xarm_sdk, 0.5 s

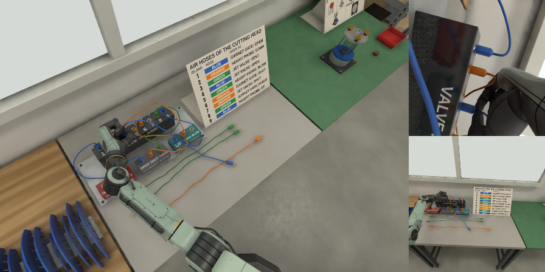R 907 145 124, 52 -77 -38, 85 53 10, 0, tips 22 46 127, 25 65 130, 8 52 79, -14 50 70. Base. Camera 384 187 948, 36 -30 -88, -52 -85 7
arm.set_servo_cartesian([907.1, 144.9, 124.2, 165.7, 67.0, 108.7])
arm.set_gripper_position(0)
arm.move_thumb(21.7, 45.6, 127.2)
arm.move_index(24.9, 65.5, 129.6)
arm.move_middle(8.3, 52.4, 78.9)
arm.move_ring(-13.5, 49.9, 70.4)
base.move(0.0, 0.0, 0.0)

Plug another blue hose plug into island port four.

arm.set_servo_cartesian([906.0, 145.3, 125.4, 167.3, 67.4, 110.1])
arm.move_thumb(22.9, 46.5, 127.4)
arm.move_index(25.3, 63.2, 130.2)
arm.move_middle(8.3, 53.2, 79.4)
arm.move_ring(-13.6, 50.6, 69.7)
